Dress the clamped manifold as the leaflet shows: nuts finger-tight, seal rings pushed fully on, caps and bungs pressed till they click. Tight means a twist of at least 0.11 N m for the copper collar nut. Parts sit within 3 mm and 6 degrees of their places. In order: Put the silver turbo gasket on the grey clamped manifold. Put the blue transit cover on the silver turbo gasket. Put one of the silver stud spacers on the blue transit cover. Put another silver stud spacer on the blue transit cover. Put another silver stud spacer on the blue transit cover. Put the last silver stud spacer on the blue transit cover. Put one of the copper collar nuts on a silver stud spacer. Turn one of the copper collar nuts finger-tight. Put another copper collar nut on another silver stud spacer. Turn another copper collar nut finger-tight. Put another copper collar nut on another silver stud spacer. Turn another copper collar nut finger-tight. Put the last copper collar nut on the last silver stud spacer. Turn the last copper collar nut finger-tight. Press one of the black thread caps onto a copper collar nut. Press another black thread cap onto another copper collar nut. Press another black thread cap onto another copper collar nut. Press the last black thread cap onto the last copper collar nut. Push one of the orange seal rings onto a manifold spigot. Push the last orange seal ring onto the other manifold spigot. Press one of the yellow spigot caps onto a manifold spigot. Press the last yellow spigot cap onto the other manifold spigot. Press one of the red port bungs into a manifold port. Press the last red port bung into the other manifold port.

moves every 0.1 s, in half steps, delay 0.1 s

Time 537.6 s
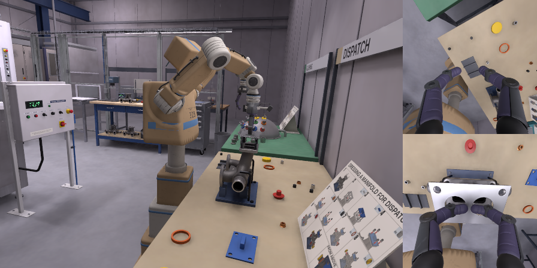C512 R557559519500600501475501403004t500489630i500509631e511475488 L569543651500600500579500438034t500526646i500475647e522470681

R497508500
R497508500
R497508500
R497508500
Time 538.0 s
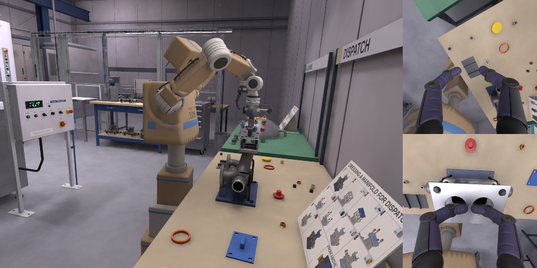C512 R557561519500600501475501403004t500489630i500509631e512476488 L569543651500600500579500438034t500526646i500475647e522470681

R497508500
R497508500
R496508498
R496508498
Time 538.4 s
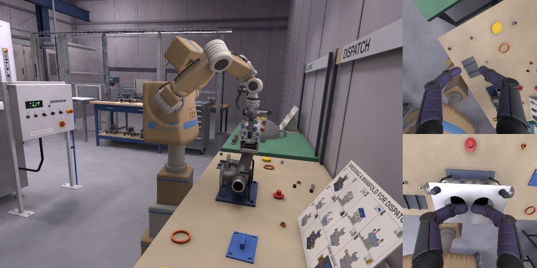C512 R557563519500600501475501403004t500489630i500509631e513478487 L569543651500600500579500438034t500526646i500475647e522470681

R497508500
R497508500
R497508500
R497508500
